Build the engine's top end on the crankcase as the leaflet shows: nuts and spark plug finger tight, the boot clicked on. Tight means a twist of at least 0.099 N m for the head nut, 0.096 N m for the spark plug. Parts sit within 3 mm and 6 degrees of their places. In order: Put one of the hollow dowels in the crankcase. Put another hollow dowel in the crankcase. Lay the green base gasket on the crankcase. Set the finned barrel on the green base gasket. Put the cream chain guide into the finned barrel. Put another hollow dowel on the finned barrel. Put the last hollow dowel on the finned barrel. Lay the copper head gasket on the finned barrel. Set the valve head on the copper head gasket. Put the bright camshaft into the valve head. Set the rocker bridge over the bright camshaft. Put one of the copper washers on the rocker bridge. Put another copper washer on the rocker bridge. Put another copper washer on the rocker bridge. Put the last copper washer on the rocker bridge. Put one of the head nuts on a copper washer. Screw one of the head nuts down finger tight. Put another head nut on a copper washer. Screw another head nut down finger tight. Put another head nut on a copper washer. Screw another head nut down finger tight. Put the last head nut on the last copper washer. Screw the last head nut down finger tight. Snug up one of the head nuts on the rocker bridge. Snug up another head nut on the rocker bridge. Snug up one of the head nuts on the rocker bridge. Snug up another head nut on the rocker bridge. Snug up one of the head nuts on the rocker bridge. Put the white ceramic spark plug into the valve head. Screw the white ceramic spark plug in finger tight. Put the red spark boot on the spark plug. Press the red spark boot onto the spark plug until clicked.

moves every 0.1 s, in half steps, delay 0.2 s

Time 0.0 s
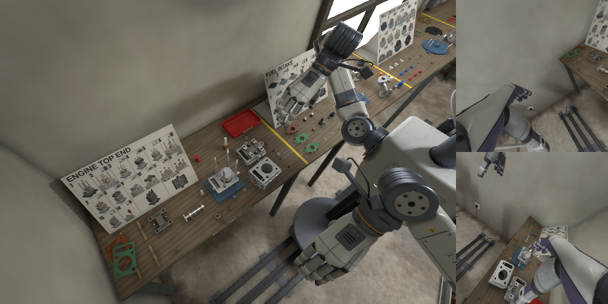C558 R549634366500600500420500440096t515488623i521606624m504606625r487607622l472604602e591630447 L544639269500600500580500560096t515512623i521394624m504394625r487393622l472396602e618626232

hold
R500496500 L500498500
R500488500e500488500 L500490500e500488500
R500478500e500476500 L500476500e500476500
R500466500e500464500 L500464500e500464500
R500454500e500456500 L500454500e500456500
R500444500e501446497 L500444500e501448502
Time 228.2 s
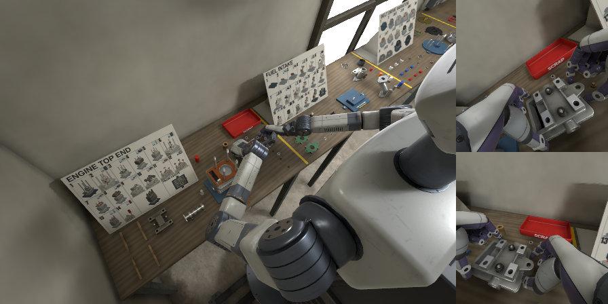C558 R536730406453582467442500582024t515520624i515574625m506543574r490540566l478539559e645657381 L512729388507600505558501418066t515508624i515398625m506456574r490460566l479461559e491677288

Rt500505500i500496500 Lt500494500i500505500
L500500503
R499502499 Lt500494500i500505500
Rt500504500i500496500 Lt500495500i500505500
R500502500 L499500501t500494500i500506500
Rt500503500i500496500 Lt500498500i500502500
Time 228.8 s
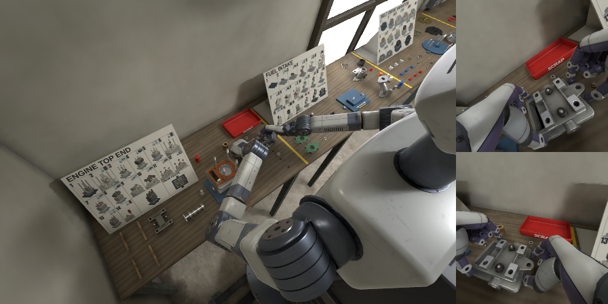C558 R536730405453582467442500582018t515524624i515571625m506543574r490540566l478539560e645657381 L512729388507600505558501418057t515502624i515404625m506456574r490460566l479461559e491677288

Rt500503500i500496500 Lt500484501i500514501m500500499r500500499l500500499
Rt500503500 Lt501470499i501528500m500500497r500500497l500500497
Rt500503500i500496500 Lt502459496i503538497
Rt500504500i500501500 Lm500500497r500500497l501499497
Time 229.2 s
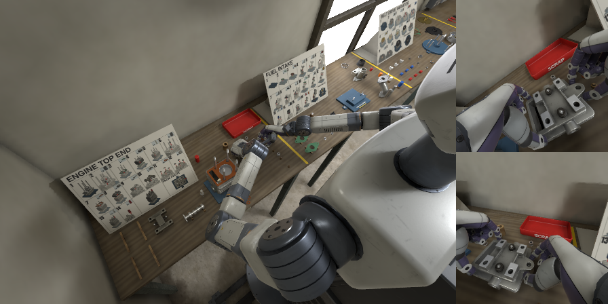C558 R536731405453582467442500582013t515527624i516568625m506543574r490540566l478539560e645658381 L512729389507600505558500418056t515501624i515406625m506456574r490460566l479461559e491677288

Rt501510497i501490497m500500499r500500499l500500499 Lt502459495i503538496m500500497r500500497l501499498
Rt502519494i503481494m500500497r500500497l501500497 Lt502459495m500500497l501499498
Rt502523491i503476491 Lm500500497r500500497l500500498
Rt502523491i503476491m500500497r500500497l501501497
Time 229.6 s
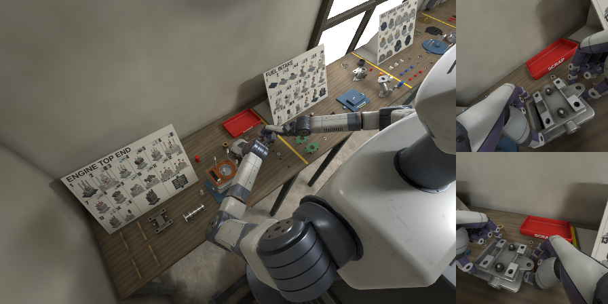C558 R536731405453582467442500582010t515530624i516566625m506543574r490540566l478539559e645658381 L512729388507600505558501419053t515500624i516407625m506456570r490460562l479460555e491677288

Rt502525491i504475491m500500497r500500497l501500498 Lm500500497r500499497l500500498
Rt503525490i505475490m500500497l500500498
Rt503526490i505474490m500500497r500500497l500500498 Lm500500497r500499498l500499498
Rt503528489i503472488m500500497l500500498
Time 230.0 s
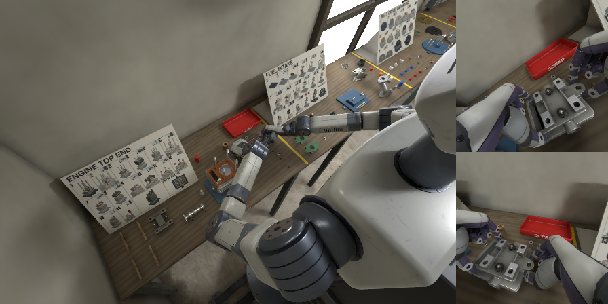C558 R536731405453582467442500582008t515531624i515564625m506543570r490540562l479540556e645658381 L512729388507600505558500419053t515499624i515407625m506456567r490460559l478460553e491677288

Rt504529487i496470485m500500497r500501497l500501498
Rt511524489i497473486m500500497l500501498 Lt508460495m500499498r500499499
Rt507518492m500500497r500501498l500501498
Rm500501498r500501498 Lt511460495m500499499r500499499
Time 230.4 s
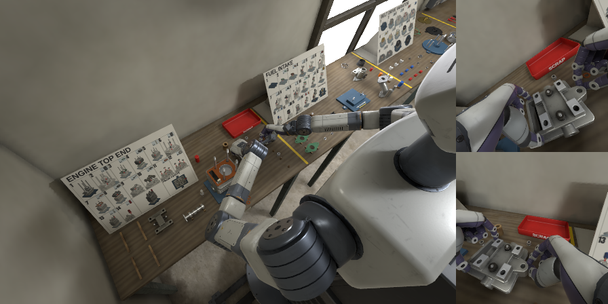C558 R537731407453582468443500582000t511544620i520553622m506543567r490540559l479540554e645657381 L511729388506600505558500419052t510499624i515407625m506456564r490459557l478459551e491677288

Rt505492506i497513504m500500510r500499508l501498508
Rt506493506i498513504r500499509 Lt512459495r500499499
Rt506495505
Rt505496502i500499500
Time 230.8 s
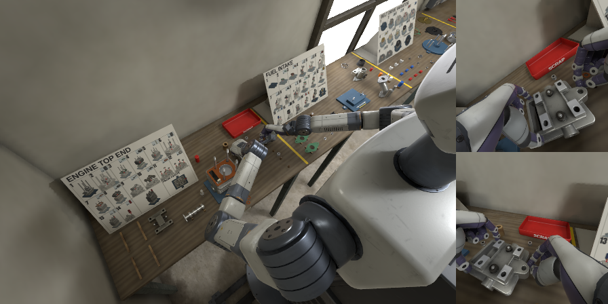C558 R536731406453582467442499582000t509548619i517551621m506544564r490541557l478541552e645657381 L511729388506600505558500418053t509499624i516407625m506455562r490458556l478459551e491677288

Rt507509496i503482494m500500498r500501498l500500498 Lt513459495i501539495
Rt508521488i505471487m500500497r500500497
Rt509524486i506472485m500500497r500500497l500500497
Rt509522487i505474486m500500497r500500497l501500497
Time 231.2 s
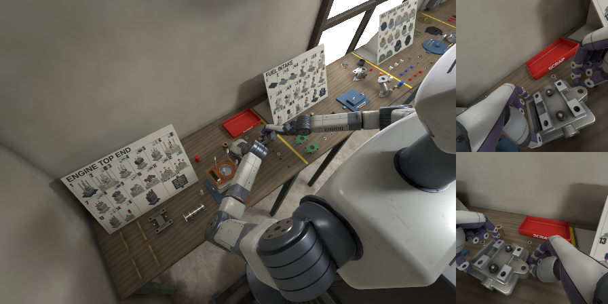C558 R537731406453582467442499582000t510549621i516558624m506543574r490540565l479539559e646657381 L511729388506600505557501418053t510499624i516407625m506455562r490457556l478459551e490677288

Rt505492505i498507502m500500503r500500503l500500502 Lt513459495
R503502497t507499501i500497499m500500502r500500503l500500502
R508502500t509512495i503484493m500500499r500501500l500501500
R511500503t506493503i500499501m500500501r500500501l500500501
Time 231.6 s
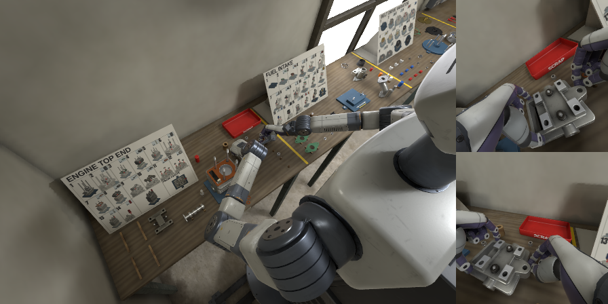C558 R536731406453582467442499582000t509551619i517554623m506544571r490540562l479539556e645657381 L511729388507600505557501418053t512499624i515408625m506455562r490457556l478459551e490677288

R514498506i499503502
R511498506t506503499i500493497m500500501r500500501l500500501 Li501537496
R507500502t507520491i504477489m500500497r500500497l500500498
Rt507527487i506472486
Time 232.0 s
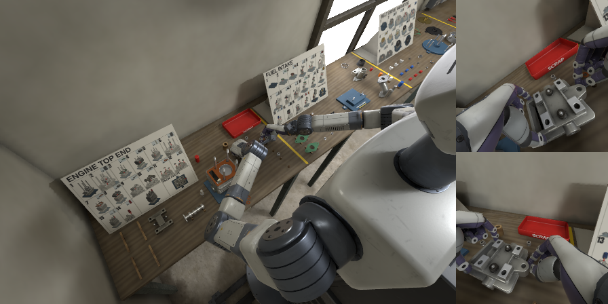C558 R538730407453582467442499582000t510547622i516558625m506544573r490540565l479539559e646656381 L511729388507600505557501418053t515500624i515408625m506455562r490457556l478459551e490677288

R501502499t505519492i504480491m500500497r500500497l501500497
Rt504497501i500498499m500500503r500500503l500500502
Rt505499501i501496499m500500502r500500502l500500502 Lt506459495
Rt504500500i501496499m500500503r499500503l500500503
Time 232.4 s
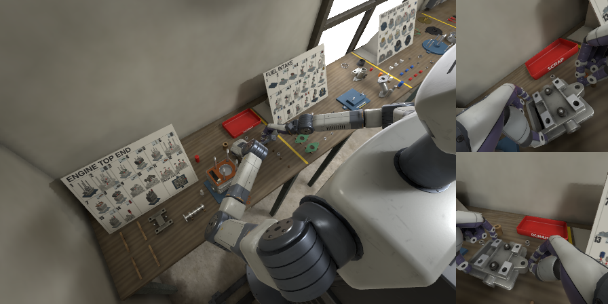C558 R539730407453582467442499582000t511550622i516556625m506544571r491540562l479539557e647655382 L512729388507600505557501418053t517500624i513408625m506455562r490457556l478459551e491677288

Rt503501500i501496499l500500501
R502502496t502491501i499504500r500500501
R502502493500502500500t502479502i499513501
R500502489499506499500t502478501i499516500 Lt505459495i504537496
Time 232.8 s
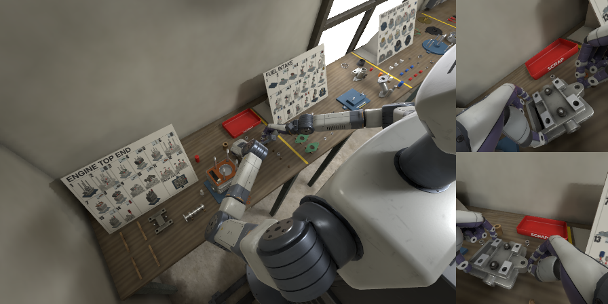C558 R539730407453582467442499582000t513546623i516557625m506544574r490540565l479539559e647655382 L512729388507600505557501418053t517500624i513408625m506455562r490457556l478459551e491677288

R499502490t500481500i499515500
R500500492500504500500i500510500 Lt502459495
R500502494t500495500i500504500
R493502493500502500500i500499500
